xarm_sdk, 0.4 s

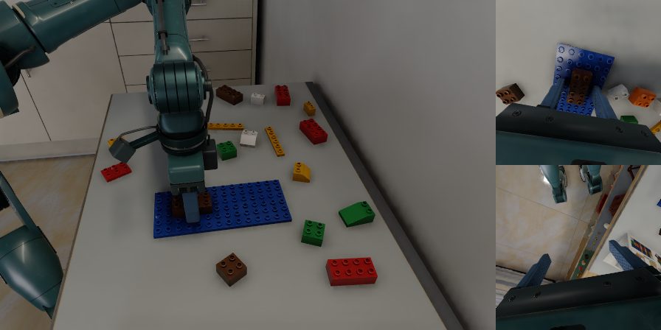R 351 -34 286, 0 0 -100, 0 100 0, 110. L 343 390 35, 0 0 -100, -84 55 0, 52. Base. Camera 691 183 463, -54 52 -66, 68 73 2
right.set_servo_cartesian([350.8, -33.8, 285.6, 180.0, 0.0, 180.0])
right.set_gripper_position(850)
left.set_servo_cartesian([342.8, 389.8, 35.2, 179.9, 0.0, -123.3])
left.set_gripper_position(404)
base.move(0.0, 0.0, 0.0)

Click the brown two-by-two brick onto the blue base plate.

right.set_servo_cartesian([350.9, -33.9, 285.4, 180.0, 0.0, 180.0])
left.set_servo_cartesian([343.6, 390.2, 50.5, 179.9, 0.0, -123.3])
left.set_gripper_position(467)
base.move(0.0, -0.1, 0.0)
